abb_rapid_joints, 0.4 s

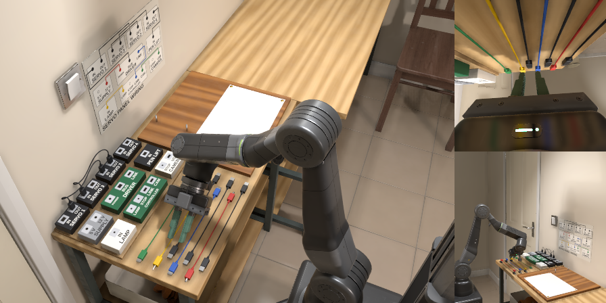R joints 8 26 90 50 79 64, 474 69 45, 0 77 -64, -100 -1 0, 21. Torso joints 251. Base. Camera 99 615 1045, 27 -63 -72, -91 -40 1
MoveAbsJ [8.3,26.4,90.0,50.4,79.4,64.0], vmax, fine, tool0;
g_MoveTo 20.9;
Set_torso [251.0];
Set_base [0.0,0.0,0.0];

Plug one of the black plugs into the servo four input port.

MoveAbsJ [7.9,27.0,90.4,50.7,78.5,63.5], vmax, fine, tool0;
